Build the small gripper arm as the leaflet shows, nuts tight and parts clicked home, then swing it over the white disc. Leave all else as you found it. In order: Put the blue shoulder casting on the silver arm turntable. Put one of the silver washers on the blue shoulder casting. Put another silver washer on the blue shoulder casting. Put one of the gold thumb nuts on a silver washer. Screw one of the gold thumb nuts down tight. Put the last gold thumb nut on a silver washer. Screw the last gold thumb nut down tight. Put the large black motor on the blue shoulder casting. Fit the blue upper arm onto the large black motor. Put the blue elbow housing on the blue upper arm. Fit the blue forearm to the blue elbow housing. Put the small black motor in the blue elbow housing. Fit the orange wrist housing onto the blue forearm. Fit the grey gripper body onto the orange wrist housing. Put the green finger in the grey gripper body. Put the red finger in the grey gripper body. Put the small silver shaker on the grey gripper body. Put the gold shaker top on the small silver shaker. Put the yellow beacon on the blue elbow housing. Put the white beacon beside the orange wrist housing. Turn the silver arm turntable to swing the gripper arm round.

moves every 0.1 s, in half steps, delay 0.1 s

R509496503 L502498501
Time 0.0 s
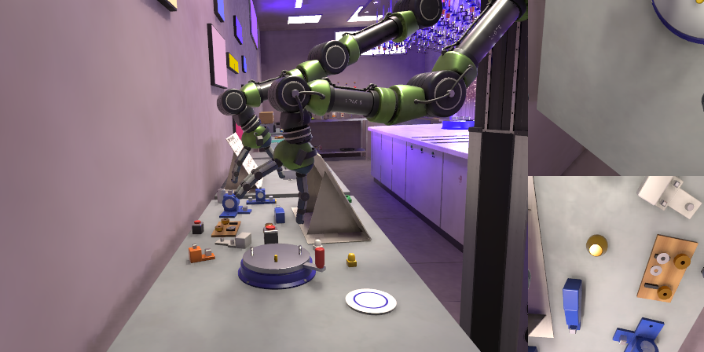C510 R493556542501600499402500478126t500425646i512574647m488574647e552470567 L502557452453588488585548520126t500575645i512426647m488426647e597502475

L503492503502496501500
L502482508507488502500
L502470514512478505500
L501460518516470506500
L501454523521464508500
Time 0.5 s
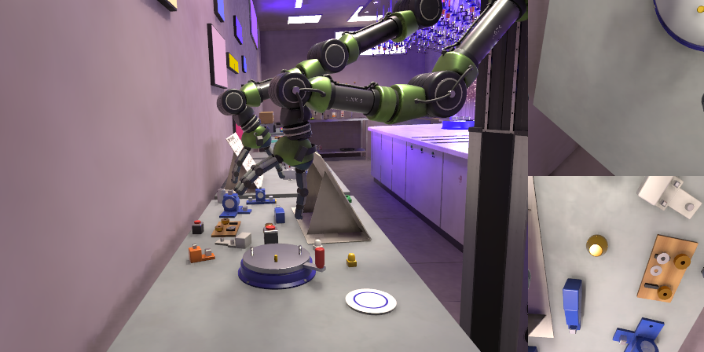C510 R493556542501600499402500478126t500425646i512574647m488574647e552469567 L501554453453587488583548529126t500575645i512426647m488426647e597502475

L499450523523462508500
L499450525523462508500
L499448525523462508500
L499448525523460508500
L501446523524460510500
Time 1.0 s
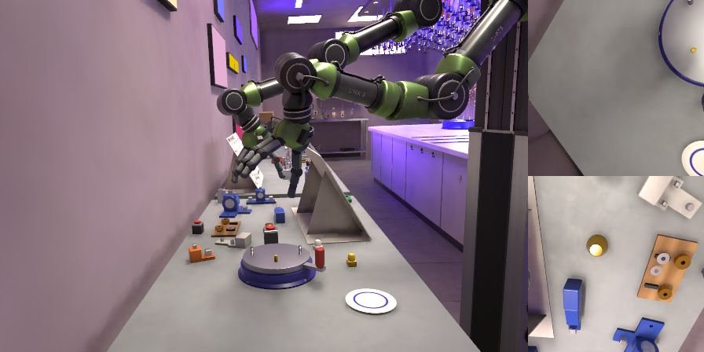C510 R493556542501600499402500478126t500425646i512574647m488574647e552469567 L501544458451587489569546557126t500575645i512426647m488426647e598503475

L501448523524462510500
L501450523524462510500
L499450525523462508500
L499450523523460508500
L499448525523460508500
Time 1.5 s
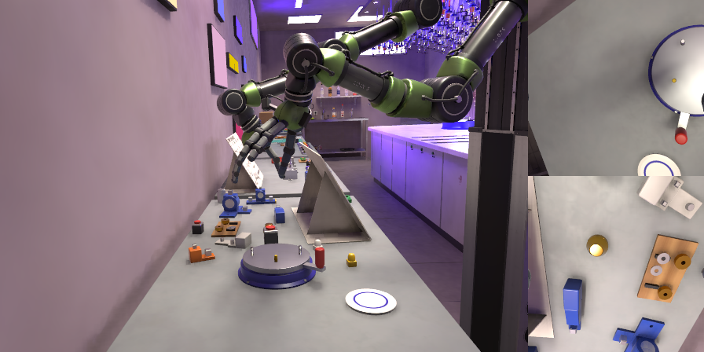C510 R493556542501600499402501478126t500425646i512574647m488574647e552469567 L500534463449586489547538580126t500575645i512426647m488426647e600505475

L501448525524462510500
L501448525524462510500
L501446525524462510500
L499446525523462508500
L500446527523462508500
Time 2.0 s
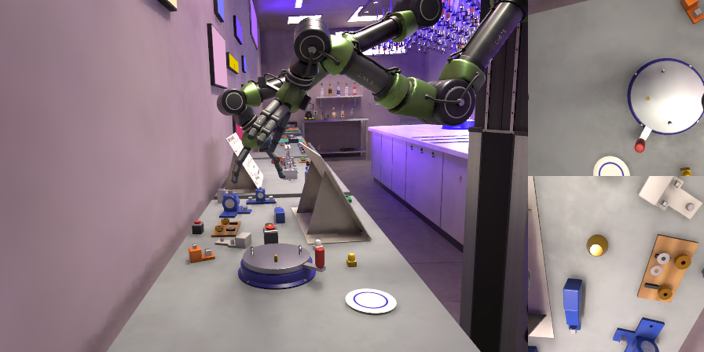C510 R493556542501600499402501478126t500425646i512574647m488574647e552469567 L500523468448584489520525595126t500575645i512426647m488426647e602507476

L498446528523460508500
L498446528524460510500
L497448526521462508500
L499450523521464508500
L499458519519468507500
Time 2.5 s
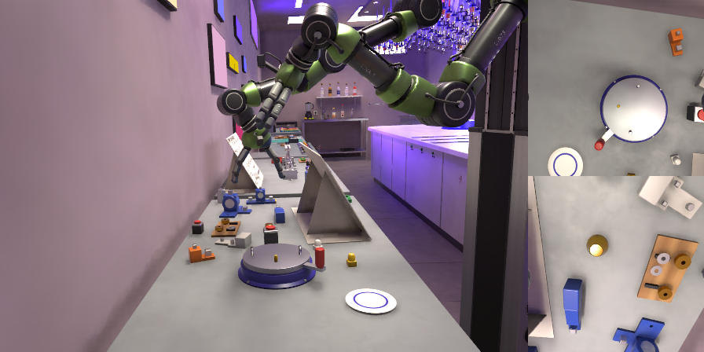C510 R493556542501600499402501478126t500425646i512574647m488574647e552469567 L499512474446583487489508599126t500575645i512426647m488426647e603508478

L500466515514474506500
L501476510510482505500
hold
hold
hold
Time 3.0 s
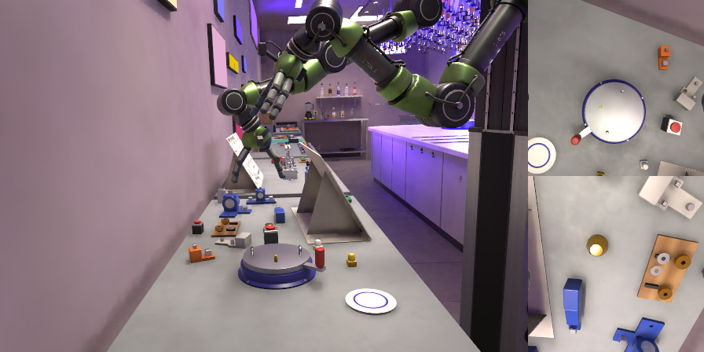C510 R493556542501600499402500478126t500425646i512574647m488574647e552469567 L498507476446583487476500597126t500575645i512426647m488426647e604508479

hold
hold
hold
L504496501
hold
hold
L504498501
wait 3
R496498514497494505500e503514510 L496508487503494495500
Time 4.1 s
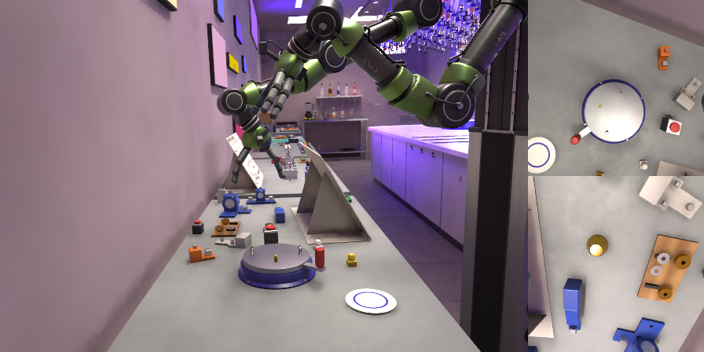C510 R493556542501600499402500478126t500425646i512574647m488574647e552469567 L499507476445583487477500597126t500575645i512426647m488426647e604508479

R485500526494486508500 L489520470508486491500
R469502543491476511500 L479534450512474486500
R459504556488468514500 L471546438514468483500
R456504568488462516500 L468552430516464483500
R457502573491460517500 L469556424517462480500
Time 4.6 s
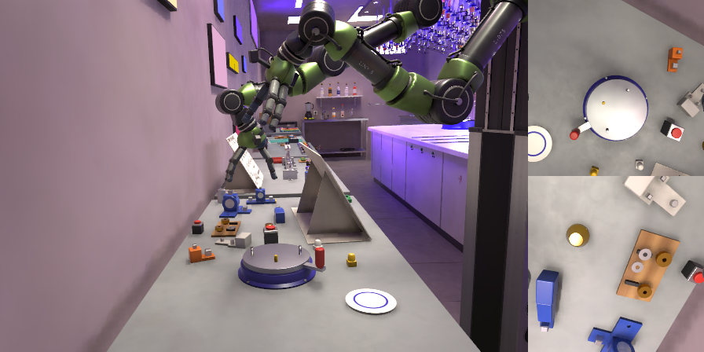C510 R487557549495600493407493465126t500425646i512574647m488574647e552472570 L495513467454588485463496593126t500575645i512426647m488426647e602506477

R463498578493460517500 L475558424517460480500
R468498581494460514500 L479558425518460482500
R475496583498458513500 L486560427516460483500
R480494585499458511500 L491560428516462483500
R483494589503456510500 L496558424516462483500
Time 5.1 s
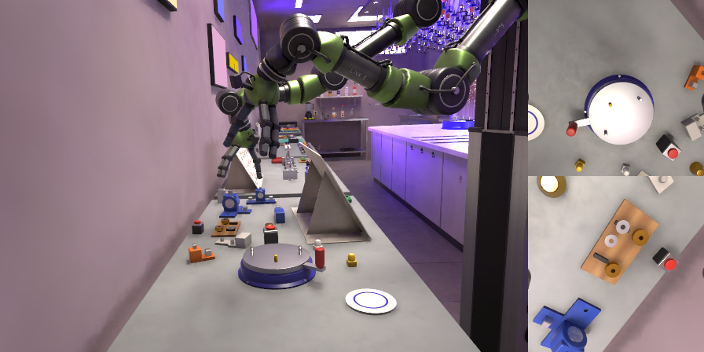C510 R478558564488598485422482440126t500425646i512574647m488574647e555482579 L489525452472595486438493578126t500575645i512426647m488426647e596500471

R487494594504456507500 L500556423516460483500
R495494600507456504500 L505556421516460483500
R500490604509458503500 L510556422514460483500
R505488607511458501500 L517554424514460483500
R510486608512458498500 L520552427514460485500
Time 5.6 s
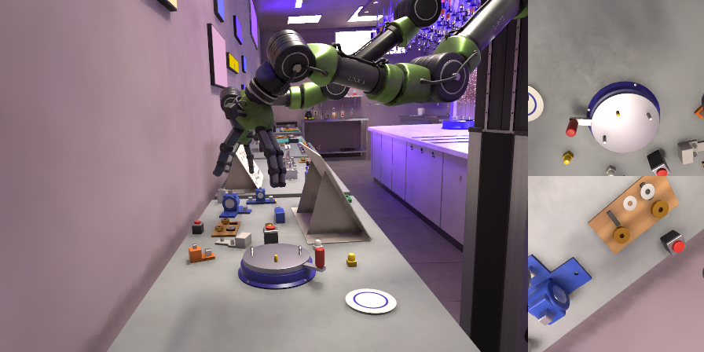C510 R476557584489598485445481419126t500425646i512574647m488574647e559489587 L489538436487599492418494557126t500575645i512426647m488426647e592494463

R515484612515460495500 L523550430512460486500
R520482615517462493500 L523548437512462486500
R524480614519464492500 L522538449509468489500
R528480606518466490500 L520528463508476491500
R527480590516472491500 L515516479
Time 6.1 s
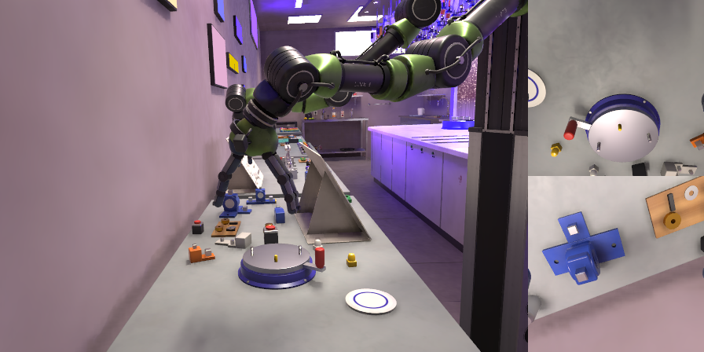C510 R479553607496600493469492405126t500425646i512574647m488574647e563495595 L493548423499600499406499533126t500575645i512426647m488426647e589486456

R527482569512480492500
R520486544509488495500 L506500498500498500500
hold
hold
hold
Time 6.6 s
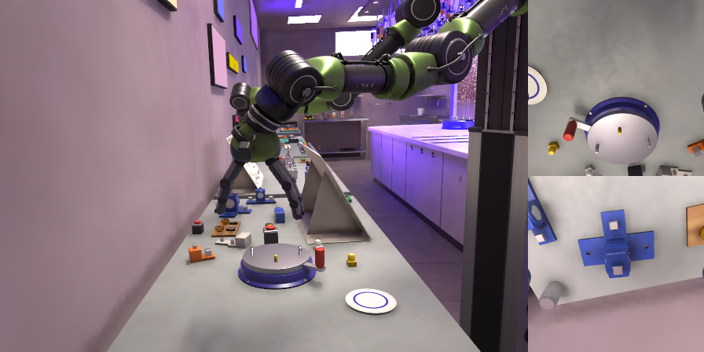C510 R483551619501600500481500402126t500425646i512574647m488574647e567499599 L494550421501600501404500529126t500575645i512426647m488426647e589485454

R502498499
hold
hold
hold
R504496501 L505496503
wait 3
L504498501
R502500501
Re496480499 Le491470497
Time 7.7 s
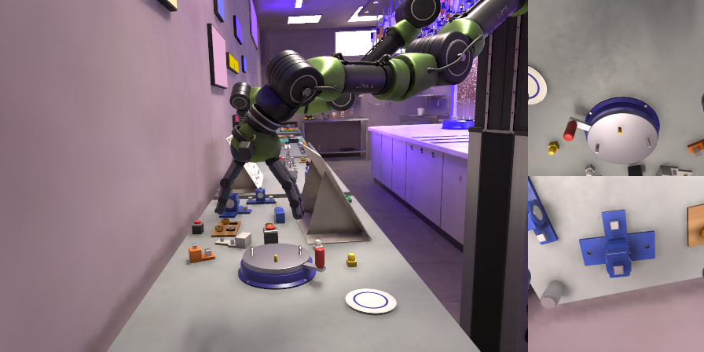C510 R483551619501600500480500402126t500425646i512574647m488574647e567499599 L494549421501600500404500529126t500575645i512426647m488426647e589485454

Re496468499 Le488454495
Re496456499 Le486438494
R504498501e494456500 Le486438494
Re494460500 Le486442494
L505496503
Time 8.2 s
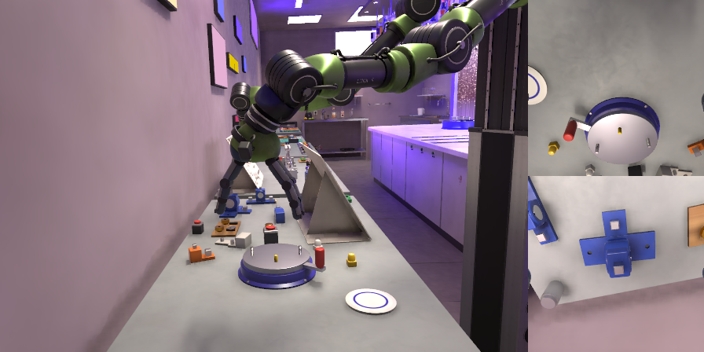C510 R483551619501600500480500402126t500425646i512574647m488574647e567493599 L494550421501600501404501529126t500575645i512426647m488426647e588476454

hold
hold
hold
hold
R504496501 L507496502
R507496502 L509496502 B502500500
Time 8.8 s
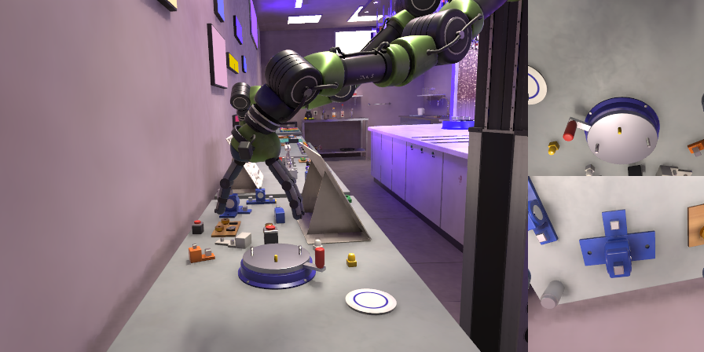C510 R483551619501600500480500402126t500425646i512574647m488574647e567492599 L494549421501600501404500529126t500575645i512426647m488426647e588475454

R511498501 L511496503 B503500500
R511498503 L514498504 B505501500
R514500504 L516500506 B506501500
R518498505 L519498507 B507501500
R521500506 L521498508 B508501500
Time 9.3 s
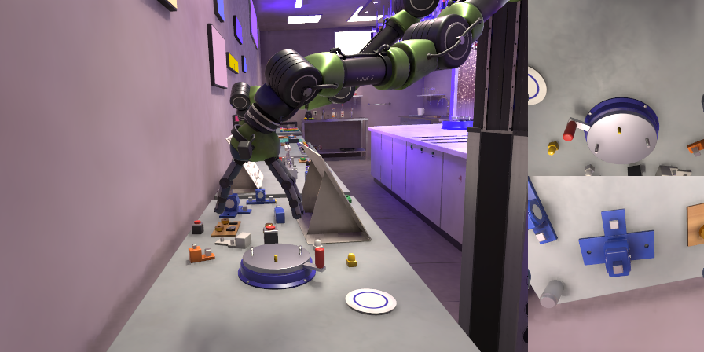C510 R483551618501600500480500402126t500425646i512574647m488574647e566493598 L494549421501600500404500529126t500575645i512426647m488426647e588479454

R524498510 L526498511 B509501500
R528498510 L528498510 B510501500
R531498512 L531498512 B511501500
R533498511 L533498511 B513501500
R533498511 L534498510 B514501500
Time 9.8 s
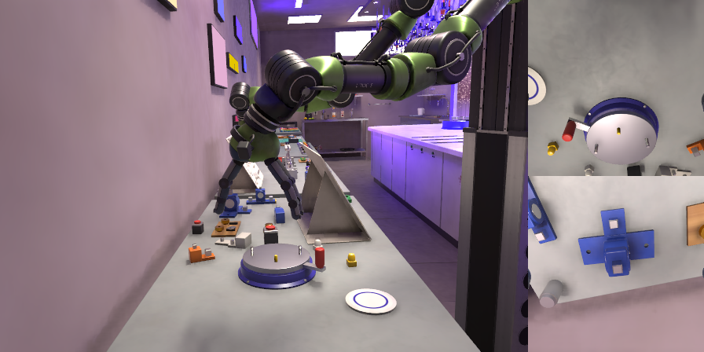C510 R482551618501600500480500402126t500425646i512574647m488574647e566498597 L494549421500600500404500529126t500575645i512426647m488426647e588487455

R533498511 L535498512 B514502500
R537500512 L538500514 B515502500
R539498513 L539498513 B516502501
R542498514 L542498514 B516501501
R542498514 L542498514 B516502500
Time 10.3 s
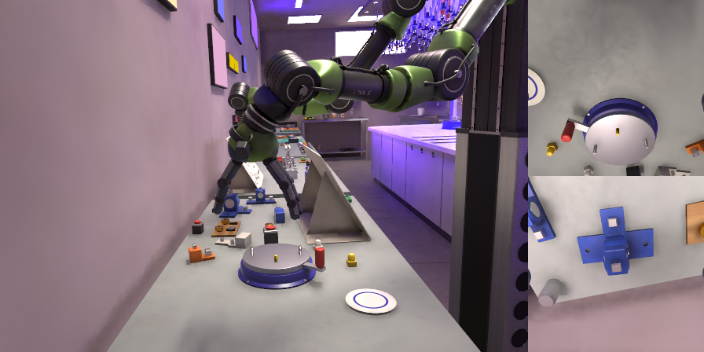C510 R481551618501600500481500402126t500425646i512574647m488574647e565503595 L493549420500600500404500529126t500575645i512426647m488426647e588495455

R543500516 L543498516 B516502500
R543500516 L543498516 B517502500
R542498514 L542500514 B517501500
R544498514 L543500516 B517502500
R542498514 L543500516 B517502500
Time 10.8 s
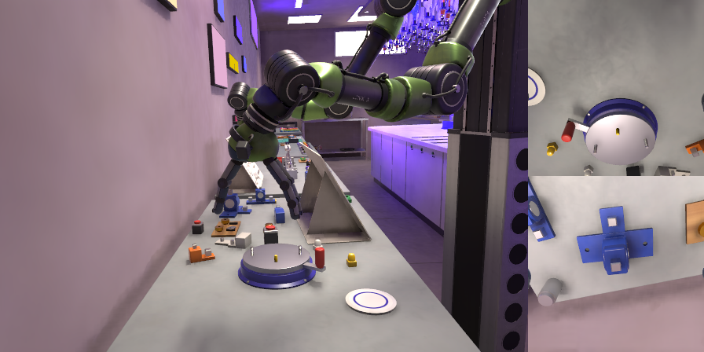C510 R481551618501600500481500402126t500425646i512574647m488574647e564506593 L493549420500600500404500529126t500575645i512426647m488426647e587500455

R544500514 L544498516 B517502500
R542498514 L542498514 B517502500
R542500514 L542498514 B516502500
R540498515 L539498513 B515501500
R538498514 L539498513 B515501500
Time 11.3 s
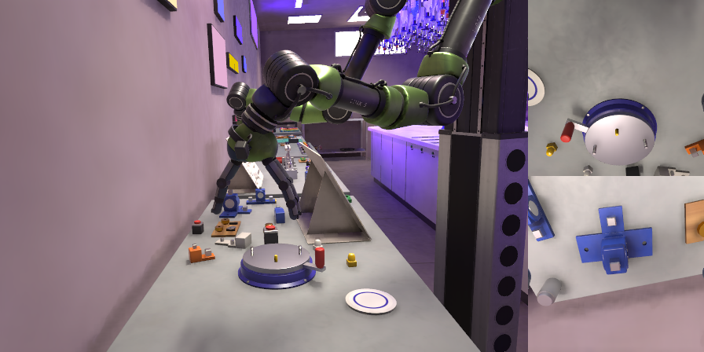C510 R481551618501600500481500402126t500425646i512574647m488574647e563511590 L493549420500600500404500529126t500575645i512426647m488426647e586506456

R538498514 L538498514 B514501500
R535500512 L535498512 B513502500
R533500511 L533500511 B512502501
R530498510 L530498510 B512501500
R528498508 L528500508 B511501500
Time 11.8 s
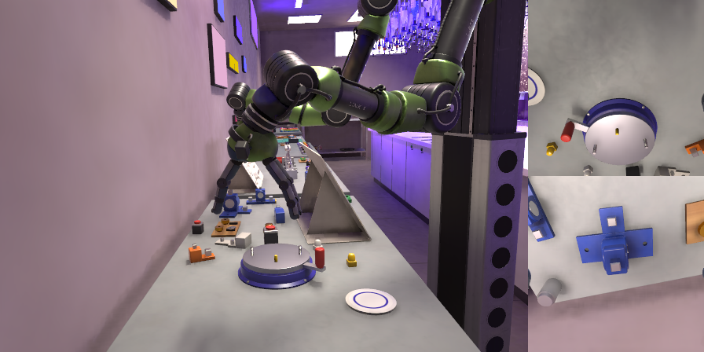C510 R481551618501600500481500402126t500425646i512574647m488574647e562513588 L493549420500600500404500529126t500575645i512426647m488426647e585509456

R526500509 L526498509 B510501500
R524500510 L523498508 B508501500
R521498508 L521498508 B507500500
R519498507 L519498507 B506501500
R514498504 L514498506 B504501500
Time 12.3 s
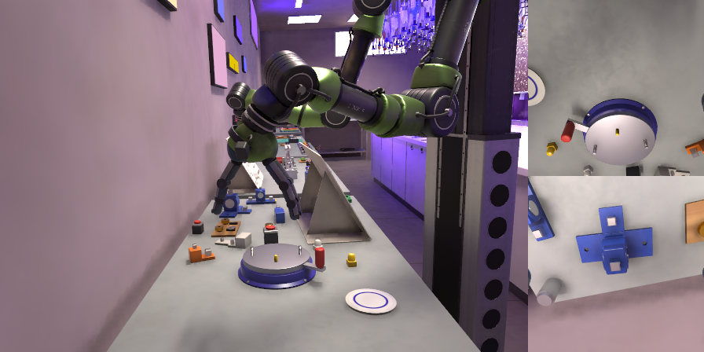C510 R481551618501600500481500402126t500425646i512574647m488574647e562514587 L493549420501600500404500529126t500575645i512426647m488426647e584511456

R509498502 L511500503 B503500500
R508498500
hold
hold
R502498501
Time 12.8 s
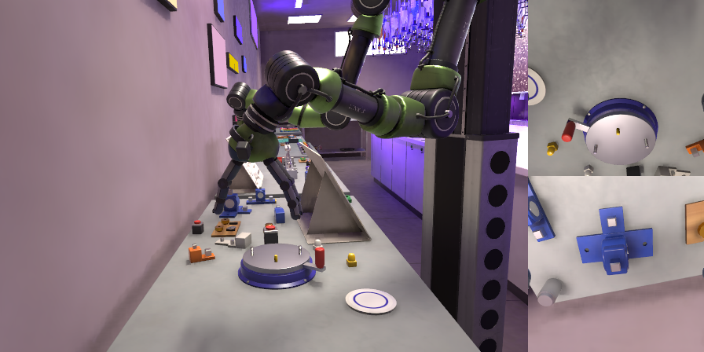C510 R481551618501600500481500402126t500425646i512574647m488574647e562514586 L493549420501600500404500529126t500575645i512426647m488426647e584512457

hold
hold
hold
R492510502t500507500i500494500m500494500
R481524506t500512500i500488500m500488500
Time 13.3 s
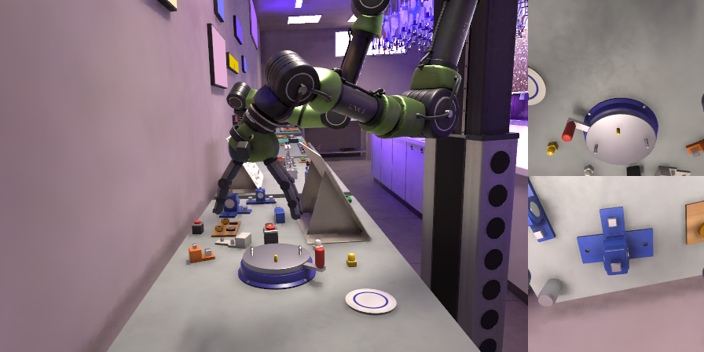C510 R481551618501600500481500402126t500427646i512572647m488572647e561514586 L493549421501600500404500529126t500575645i512426647m488426647e584512457

R470542511500498500500t500511500i500489500m500489500
R460552514t500511499i500490499m500490499
R455560516t500511500i500489500m500489500
R453562516501498502500t500511500i500489500m500489500
R455566518t500512500i500488500m500488500
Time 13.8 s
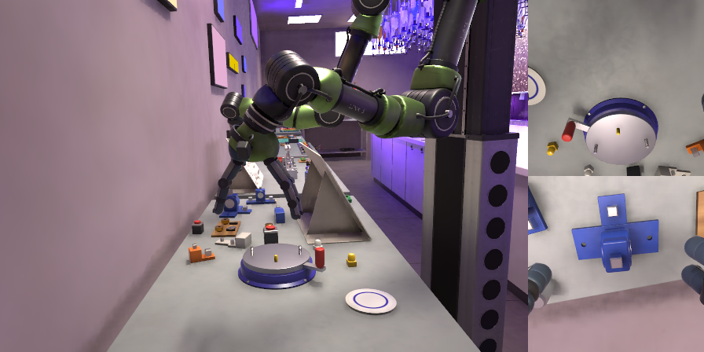C510 R474560620502600500482500402095t500444646i512556647m488556647e556513587 L493549421501600500404500529126t500575645i512426647m488426647e584512457

R459566517501498502500t500503500i500498500m500498500
R464570513t500513500i500490500m500490500
R469572509500498500500t500501500i500499500m500499500
R477578507t500512499i500490500m500490500
R485580505t500498500i500500499m500500499
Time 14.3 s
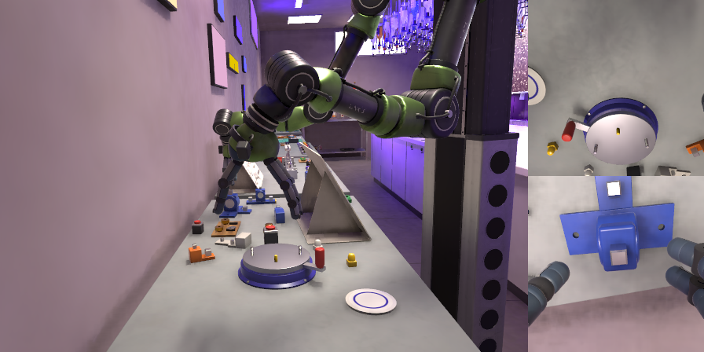C510 R465577623502600500483500401072t500456646i512545647m488545647e546508590 L493549421501600500404500529126t500575645i512426647m488426647e584512457

R492578502t500498500
R498572499i500503500m500503500
R504560499
R506546498
hold
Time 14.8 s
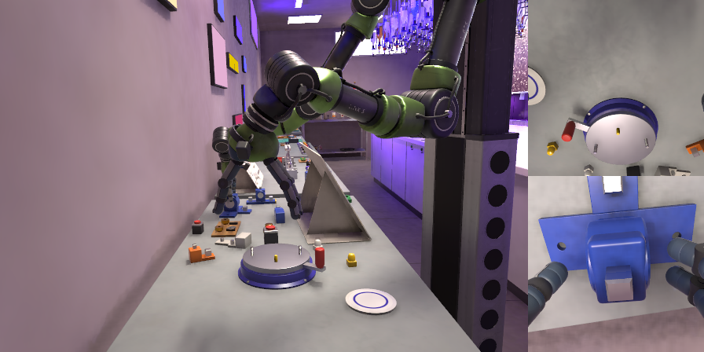C510 R464590624502600500483500401074t500454646i512545647m488545647e541505591 L493549421501600500404500529126t500575645i512426647m488426647e584512457

R504512499
hold
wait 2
Rt500504500i500496500m500496500
Ri500495500m500495500
Rt500505500i500495500m500495500
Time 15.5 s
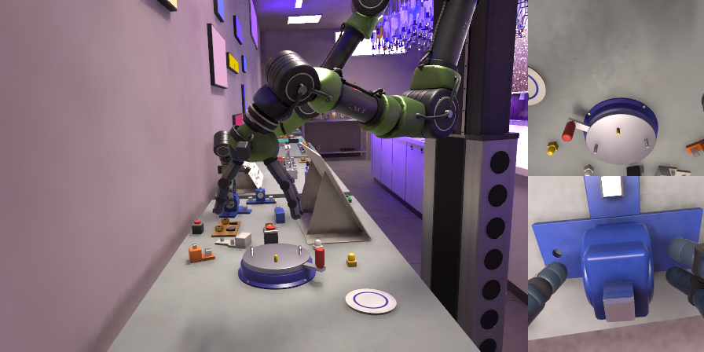C510 R464593623502600500483500401071t500456646i512544647m488544647e540504591 L493549421501600500404500529126t500575645i512426647m488426647e584512457

Rt500505500i500495500m500495500
Rt500505500i500495500m500495500
Rt500505500i500495500m500495500
Rt500505500i500495500m500495500
Rt500505500i500495500m500495500
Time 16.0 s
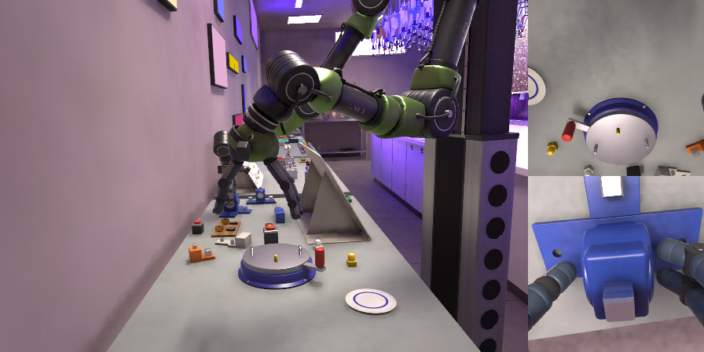C510 R464593623502600500483500401057t500463646i512537647m488537647e540504591 L493549421501600500404500529126t500575645i512426647m488426647e584512457

Rt500505500i500495500m500495500
Rt500505500i500495500m500495500
Rt500506500i500495500m500495500
Rt500506500i500495500m500495500
Rt500506500i500499500m500499500
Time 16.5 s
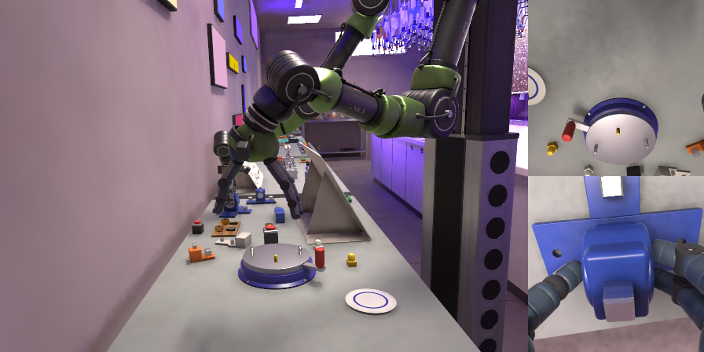C510 R464593623502600500483500401043t500471646i512531647m488531647e540504591 L493549421501600500404500529126t500575645i512426647m488426647e584512457

R502498501t500502500i500499500m500499500
Rt500512496i500491498m500491498
Rt500522492i500481495m500481495
Rt500529487i500475492m500475492
Rt500527488
Rt500527488i500475492m500475492
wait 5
R500496500
hold
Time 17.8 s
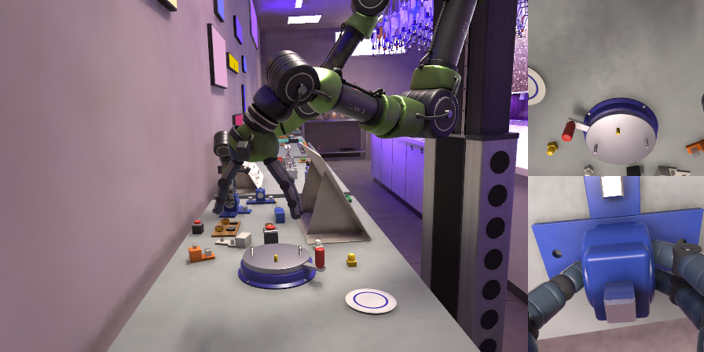C510 R464593624502600500483500401038t500475645i512529646m488529646e540504591 L493549421501600500404500529126t500575645i512426647m488426647e584512457

hold
hold
R504470499501500502500
R503440497501498502500
R502408485501496502500
R503390468500492500500
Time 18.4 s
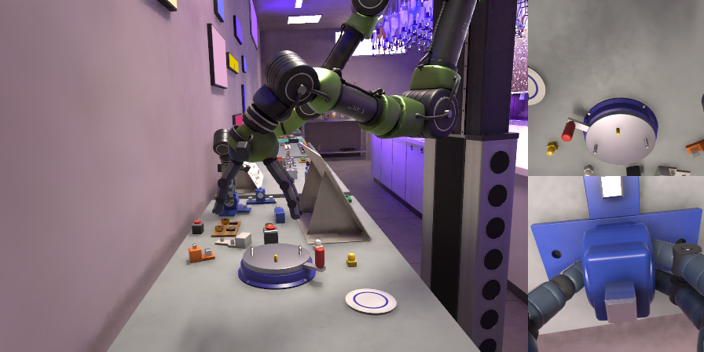C510 R464588623501600500484500401038t500475645i512529647m488529647e544507590 L493549421501600500404501529126t500575645i512426647m488426647e584512457

R501400435500486500500
R501424406500478500500
R503454380499470498500
R504472369499468498500
R511480365500466500500
